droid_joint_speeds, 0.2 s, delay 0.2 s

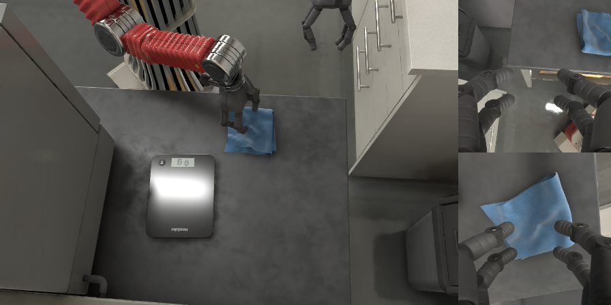R joints 47 0 -18 72 14 -105 -96, 634 -123 74, 16 6 -99, -42 91 -2, 45, tips 18 -31 146, 18 31 146, -18 31 147, -18 -31 147. L joints 77 42 -81 91 -106 52 -82, 650 142 150, 44 -40 -81, -67 -74 0, 50, tips 18 33 147, 18 -33 147, -18 -33 147, -18 33 147. Torso joints 459. Camera 990 -412 1040, -29 19 -94, 65 76 -5

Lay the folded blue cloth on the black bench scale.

[0.05, -0.04, -0.21, -0.24, 0.03, 0.08, -0.29, 0.64, 0.000, 0.000, 0.000, 0.000, 0.000, 0.000, 0.000, 0.000, 0.000, 0.000, 0.000, 0.000, 0.00, 0.00, 0.00, 0.00, 0.00, 0.00, 0.00, 0.61, 0.000, 0.000, 0.000, 0.000, 0.000, 0.000, 0.000, 0.000, 0.000, 0.000, 0.000, 0.000, 0.000]
